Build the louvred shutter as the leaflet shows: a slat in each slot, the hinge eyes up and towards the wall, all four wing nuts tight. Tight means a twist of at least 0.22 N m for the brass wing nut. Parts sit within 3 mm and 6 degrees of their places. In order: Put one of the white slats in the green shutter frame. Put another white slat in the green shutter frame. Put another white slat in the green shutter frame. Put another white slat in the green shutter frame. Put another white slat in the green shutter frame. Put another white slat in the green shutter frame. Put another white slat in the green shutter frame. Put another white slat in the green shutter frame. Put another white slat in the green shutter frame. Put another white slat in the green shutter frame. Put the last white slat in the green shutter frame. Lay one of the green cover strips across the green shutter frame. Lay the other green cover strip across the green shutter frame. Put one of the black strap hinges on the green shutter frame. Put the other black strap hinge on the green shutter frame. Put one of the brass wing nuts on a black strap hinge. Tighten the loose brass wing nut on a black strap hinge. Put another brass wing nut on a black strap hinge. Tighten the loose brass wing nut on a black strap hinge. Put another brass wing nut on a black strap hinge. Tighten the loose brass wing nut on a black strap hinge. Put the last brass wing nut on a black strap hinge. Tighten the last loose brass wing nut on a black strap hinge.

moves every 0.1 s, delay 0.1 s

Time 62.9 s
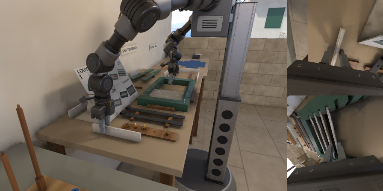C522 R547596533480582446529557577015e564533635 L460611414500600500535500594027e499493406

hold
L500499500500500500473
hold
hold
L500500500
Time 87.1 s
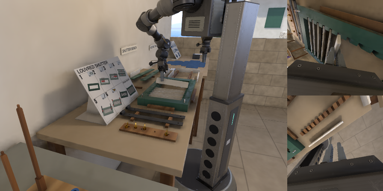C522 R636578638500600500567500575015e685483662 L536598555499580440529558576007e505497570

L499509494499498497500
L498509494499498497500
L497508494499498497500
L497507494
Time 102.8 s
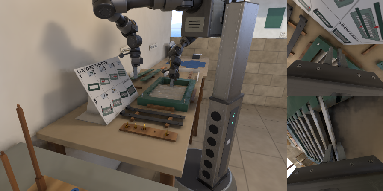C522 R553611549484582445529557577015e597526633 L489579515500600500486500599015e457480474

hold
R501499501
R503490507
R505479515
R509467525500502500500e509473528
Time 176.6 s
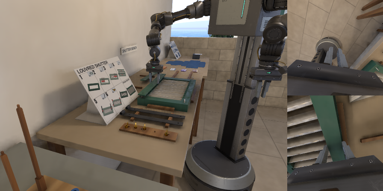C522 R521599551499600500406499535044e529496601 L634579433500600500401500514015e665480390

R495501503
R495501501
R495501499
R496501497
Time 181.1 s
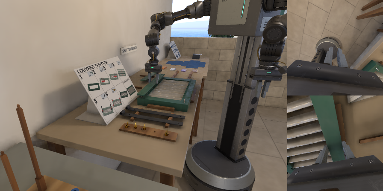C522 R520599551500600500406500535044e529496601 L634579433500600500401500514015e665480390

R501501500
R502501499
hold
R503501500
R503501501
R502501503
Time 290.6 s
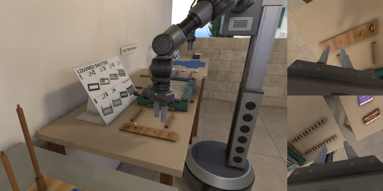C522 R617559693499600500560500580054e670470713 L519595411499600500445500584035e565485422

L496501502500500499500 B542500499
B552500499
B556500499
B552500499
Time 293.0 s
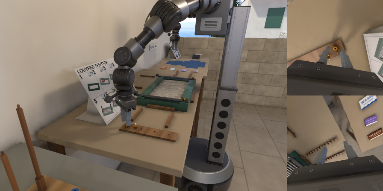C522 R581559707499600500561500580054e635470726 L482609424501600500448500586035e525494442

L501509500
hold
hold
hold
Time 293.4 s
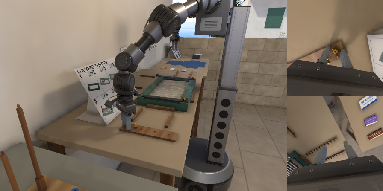C522 R581559707499600500561500580054e635470726 L482613424500600500448500586035e524499445

hold
L500500500500501500465
hold
hold
hold
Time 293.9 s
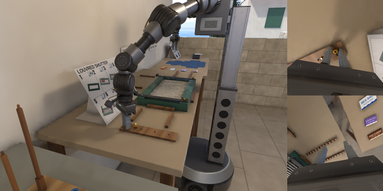C522 R581559707500600500561500580054e635470726 L482613424500600500449500586015e524499445

hold
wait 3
L501487502500499500500
L503475507500497500500
L507471523500491500500
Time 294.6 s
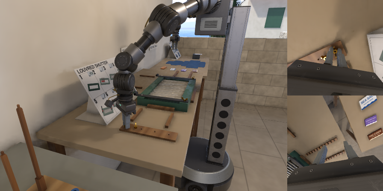C522 R581559707500600500561500580054e635470726 L482611424500600500449500586013e524497444

L512475542500485500500
L515480554500481500500
L516484557501480500500
L515487556501480499500
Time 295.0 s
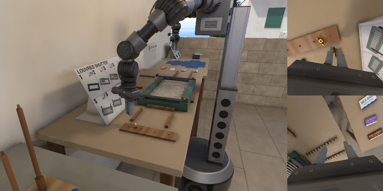C522 R581559707499600500561500580054e635470726 L486601438500600499434500575013e530487436

L514487554501480499500e496494502
L513488553500480499500
L513488554500480500500
L512487555500479500500
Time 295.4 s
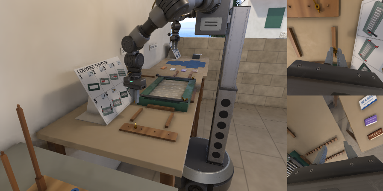C522 R581559707500600500561500580054e635470726 L492596460500600500416500554013e529484436

L511487555500479500500
L511486553501480499500
L511485551501481499500e480501520
L510491542500484499500
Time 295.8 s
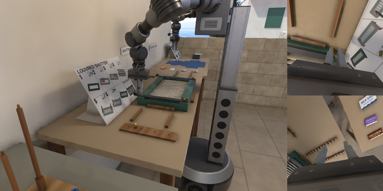C522 R581559707500600500561500580054e635470726 L496590482500600500404500528013e524486441

L509500532500488500500
L506507518500493500500
L502509507
hold
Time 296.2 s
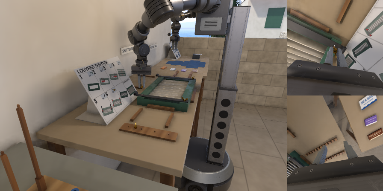C522 R581559707500600500561500580054e635470726 L499589496500600500401500511013e518487448

L500503499
hold
hold
hold
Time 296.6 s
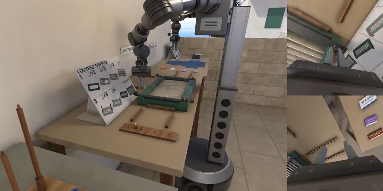C522 R581559707499600500561500580054e635470726 L499591496500600500401500510013e517488448

L501504500
L502512499
L502517499
L501516499500499500500
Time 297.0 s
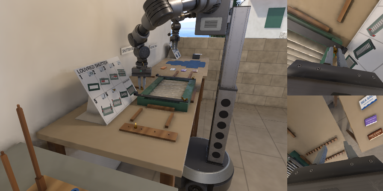C522 R581559707499600500561500580054e635470726 L500593496500600500401500510013e517489449

L500510500
L500505500
L500502500
L500501500
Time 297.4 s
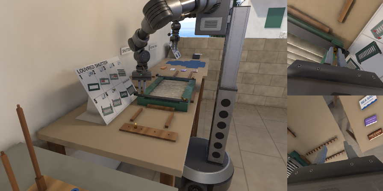C522 R581559707500600500561500580054e635470726 L500598496500600500400500509013e517492450

L500501500
L499502499
L500502499
L502501500
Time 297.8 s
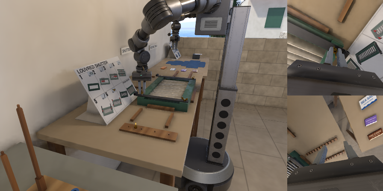C522 R581559707499600500561500580054e635470726 L500598496500600500400500509013e517492450

L502501501
L501501501
L500502501500506500500
L499502500500517500500
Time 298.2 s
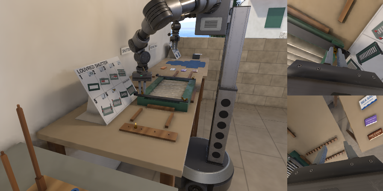C522 R581559707499600500561500580054e635470726 L500599496500600500400500509013e517493450

L499501500500525500500
L499501500500528500500
L499502500500528500500
L499501500500528500500
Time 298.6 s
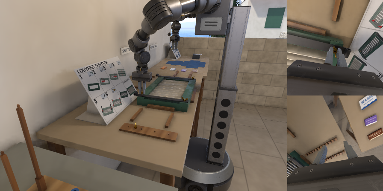C522 R581559707499600500561500580054e635470726 L500599496500600500407500537013e517492450

L499501500500529500500
L500501500500529500500
L500501500500522500500
L500501500500512500500
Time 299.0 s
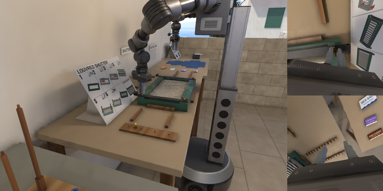C522 R581559707499600500561500580054e635470726 L499599496500600500429500570013e516492450

hold
hold
hold
L500502500
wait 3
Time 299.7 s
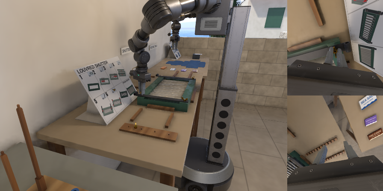C522 R581559707499600500561500580054e635470726 L499599496500600500436500577013e516492450

hold
L500501499
L500501498
L501501498
L502502499
L502502501
L502501502500500499500
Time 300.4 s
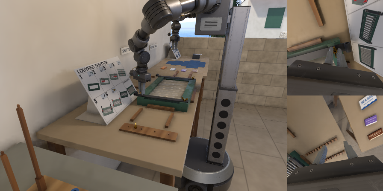C522 R581559707499600500561500580054e635470726 L499599496499600500436499577013e517492450

L500501503
L497501501
L497501500
L498501497
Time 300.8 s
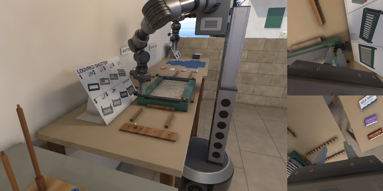C522 R581559707499600500561500580054e635470726 L499599497500600500436500577013e516492451

L500501496
L502501496
L503502497
L503502500
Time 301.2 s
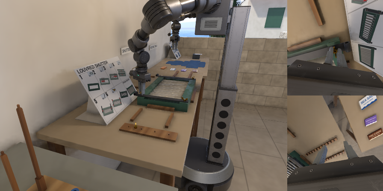C522 R581559707499600500561501580054e635470726 L499599496500600501436500577013e517492450

L502502503
L499502503
L497501502
L495501499
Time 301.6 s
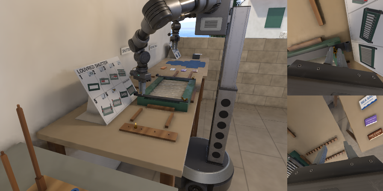C522 R581559707499600500561500580054e635470726 L500599496500600500436500577013e516492451

L498501496
L500501494
L502501495
L504502498
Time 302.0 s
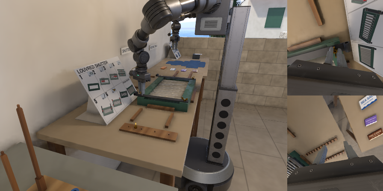C522 R581559707499600500561501580054e635470726 L499599496500600501436500577013e517492450

L504502501
L501502502
L499501502
hold
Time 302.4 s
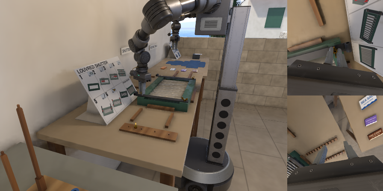C522 R581559707499600500561500580054e635470726 L500599496500600500436500577013e517492450

hold
hold
L499495500500498500500
L499489500500494500500
L500487500500488500500
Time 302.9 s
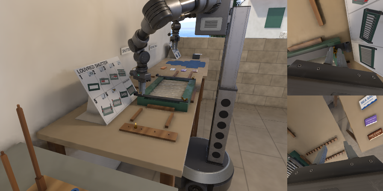C522 R581559707499600500561500580054e635470726 L500598496500600500436500577013e517492450

L500490499500483500500
L501493499500481500500
L501495500500480500500
L501495500500480500500
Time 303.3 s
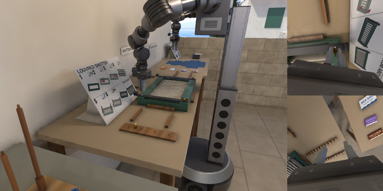C522 R581559707499600500561500580054e635470726 L500594496500600500421500562013e517490449

L500495500500480500500
L500495499500480500500
L500495500500480500500
L501496500500481500500
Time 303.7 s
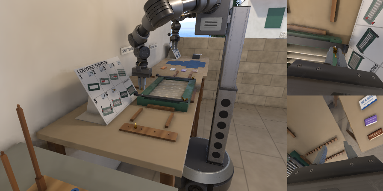C522 R581559707500600500561500580054e635470726 L500592496500600500407500537013e518490448

L501497500500482500500
L500498500500486500500
L500498500500491500500
L500499500500496500500
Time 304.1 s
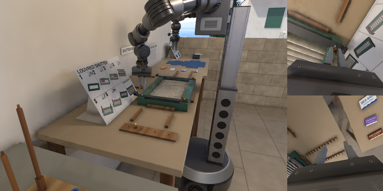C522 R581559707499600500561500580054e635470726 L500591496500600500401500514013e519490447

hold
hold
hold
hold
L500505501
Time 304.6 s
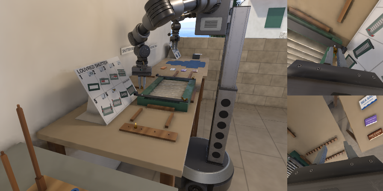C522 R581559707499600500561500580054e635470726 L500590496500600500401500510013e519490447

L500513501
L500517501
L500516500500499500500
L500512500
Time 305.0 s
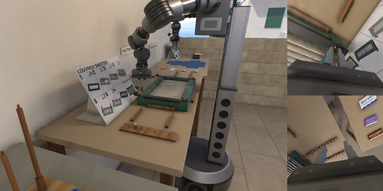C522 R581559707499600500561500580054e635470726 L500595496500600500400500510013e518492448

L500506500500500500500
L500502500
L500501500
hold
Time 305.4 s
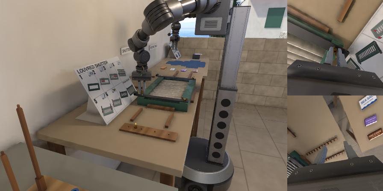C522 R581559707499600500561500580054e635470726 L500598496500600500400500510013e518494449

L501501500
L501502500
L501502501
L500501501
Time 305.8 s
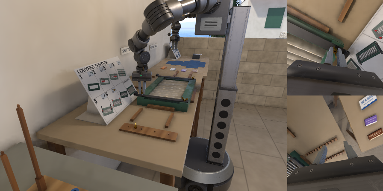C522 R581559707499600500561500580054e635470726 L500599496500600500400500510013e518494449

L499501501
L498501500500506500500
L499501500500516500500
L499501500500524500500
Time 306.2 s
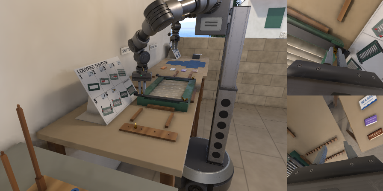C522 R581559707499600500561500580054e635470726 L500599497500600500401500515013e518494450

L500501499500528500500
L500501499500528500500
L500501499500528500500
L500501499500527500500
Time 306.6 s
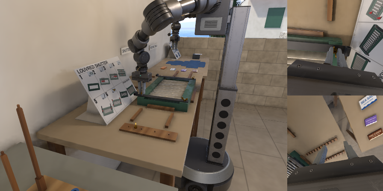C522 R581559707499600500561500580054e635470726 L500599497500600500414500551013e518494450

L500501500500528500500
L500501500500522500500
L500501500500512500500
L500500499
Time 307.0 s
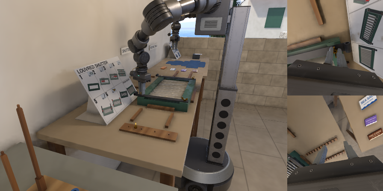C522 R581559707499600500561500580054e635470726 L500599497501600500436500577013e517494450

hold
hold
L500500499500499500524
hold
hold
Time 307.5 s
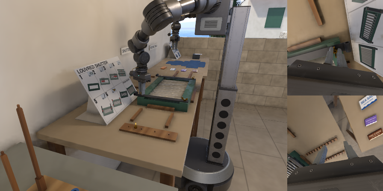C522 R581559707499600500561500580054e635470726 L500599497500600500436500577013e517494450

hold
hold
hold
L501499500
L504499498
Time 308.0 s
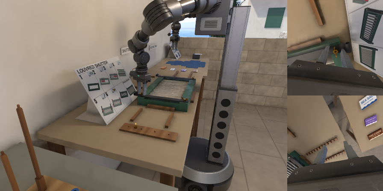C522 R581559707499600500561500580054e635470726 L500599496500600500436500577037e517494450

L511499499500499500500
L519499504500496500500
L523499502500494500500
L521499492500493500500
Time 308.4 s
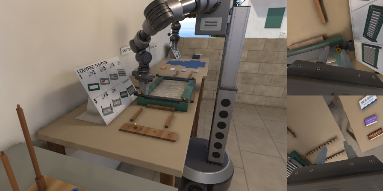C522 R581559707500600500561500580054e635470726 L503599497500600500434500576037e518494449

L511500482500494500500
L498501476500494500500
L487501480500493500500
L480500487500492500500
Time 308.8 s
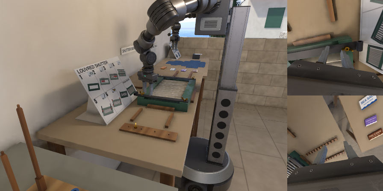C522 R581559707499600500561501580054e635470726 L508599492500600500428500570037e522493444

L478499500499493500500
L483500513499493500500
L493500522500493500500
L505501526501493501500e489504514
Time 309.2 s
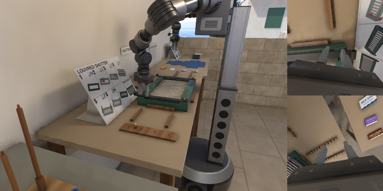C522 R581559707499600500561500580054e635470726 L501599490501600500422501562036e521493446

L518501524501494500500e493505510
L526500512500494500500e500503501
L524500498500494500500
L519501483500494499500
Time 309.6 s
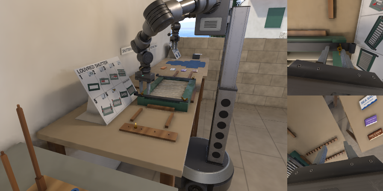C522 R581559707500600500561500580054e635470726 L505599498499600500416499554038e518495449

L506501476500493499500
L494501473500493499500
L482501483500493499500
L476500497500493500500
